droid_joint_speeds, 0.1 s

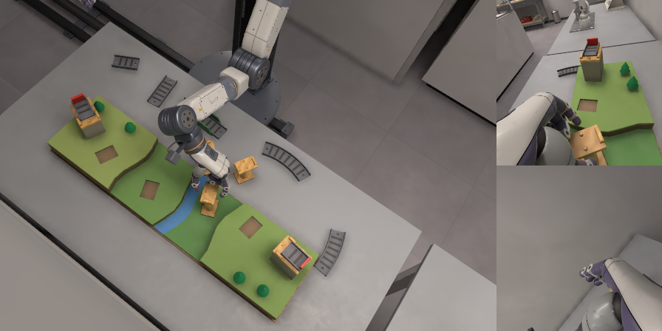R joints 40 40 -49 141 9 -61 148, 483 -15 1172, 37 93 -4, 90 -37 -22, 96, tips 15 -12 123, 21 106 124, 4 106 125, -13 107 122, -28 104 102. L joints 34 11 5 79 -38 -105 107, 591 471 906, 34 21 -92, 54 -84 1, 34, tips 15 -13 125, 15 -80 126, 6 -44 73, -10 -41 63, -22 -39 56. Torso joints 737. Base. Camera 889 782 2033, -34 -24 -91, -70 71 8

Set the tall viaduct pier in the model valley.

[0.01, -0.01, -0.01, -0.01, 0.00, -0.01, 0.00, 0.00, 0.000, 0.000, 0.000, 0.000, 0.000, 0.000, 0.000, 0.000, 0.000, 0.000, 0.000, 0.000, 0.000, 0.000, 0.000, 0.14, 0.13, -0.13, 0.14, 0.10, -0.28, -0.12, 0.65, 0.000, 0.000, 0.000, 0.000, 0.000, 0.000, 0.000, 0.000, 0.000, 0.000, 0.000, 0.000, 0.000, 0.000, 0.000, 0.000, 0.000, 0.000, 0.00]
